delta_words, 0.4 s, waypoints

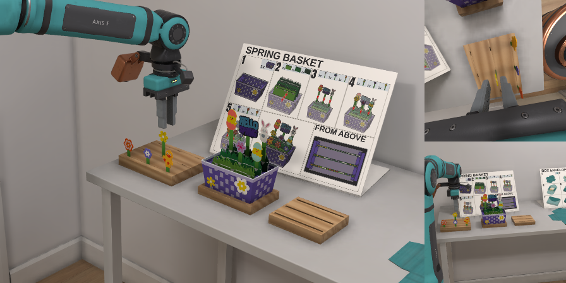R -92 612 1595, 1 100 -1, -64 0 -77, 21. Camera 735, 1 38 92, 100 -3 0

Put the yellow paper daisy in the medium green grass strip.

R left 7 down 44 away 7 tipleft 1
